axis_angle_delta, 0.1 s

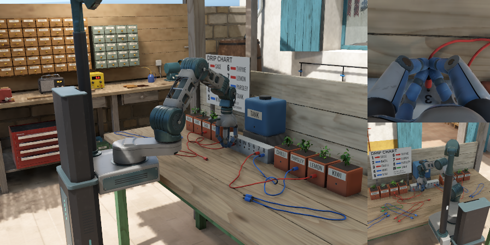R 606 81 891, -3 0 -100, 67 74 -2, 4, tips 0 -10 159, 11 0 159, 0 13 159, -13 0 159. Base. Camera -435 -1427 1466, 45 86 -24, 88 -48 -3

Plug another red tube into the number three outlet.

position: 0.6 0.1 0.0; rotation: 0.26 -0.97 0.03 0.2; gripper: 0.0; thumb: 0.0 0.6 -0.4; index: -1.0 0.0 -0.5; middle: 0.0 -1.0 -0.5; ring: 0.8 0.0 -0.5
base: 0.0 0.0 0.0
